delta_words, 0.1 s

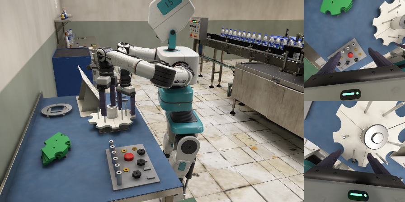R -154 605 1351, 1 100 0, -73 1 69, 108. L -202 454 1038, 0 100 0, 18 0 98, 113. Base. Camera 699, 0 37 93, 100 -1 0

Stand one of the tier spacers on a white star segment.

R left 4 up 46 away 23 tipaway 0 L left 1 down 62 near 3 cw 12 close 40 B500500500
